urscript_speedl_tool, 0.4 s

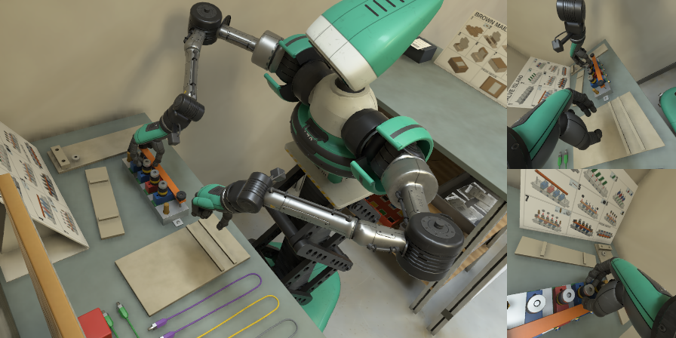R -161 851 881, 1 100 -1, -100 1 6, 27, tips 14 26 125, 24 68 126, 6 68 126, -10 41 62, -21 39 57. L 33 789 650, -2 100 0, 72 1 -69, 34, tips 15 -23 124, 23 -71 125, 6 -71 125, -10 -40 66, -21 -39 60. Base. Camera 1801, 11 68 72, 99 -16 0

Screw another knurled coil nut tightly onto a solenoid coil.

speedl(in_tool([-0.003, -0.001, 0.002, -0.02, -0.03, -1.67]), a=5) # right
rq_move(183) # right
set_thumb([0.000, 0.000, 0.000]) # right
set_index([0.000, 0.000, 0.000]) # right
set_middle([0.000, 0.000, 0.000]) # right
set_ring([0.000, 0.000, 0.006]) # right
set_little([0.000, 0.000, 0.002]) # right
speedl(in_tool([0.000, 0.000, 0.000, 0.00, 0.00, 0.00]), a=5) # left
rq_move(166) # left
set_thumb([0.000, 0.000, 0.000]) # left
set_index([0.000, 0.000, 0.000]) # left
set_middle([0.000, 0.000, 0.000]) # left
set_ring([0.000, 0.000, 0.000]) # left
set_little([0.000, 0.000, 0.000]) # left
set_base([0.000, 0.000, 0.000])
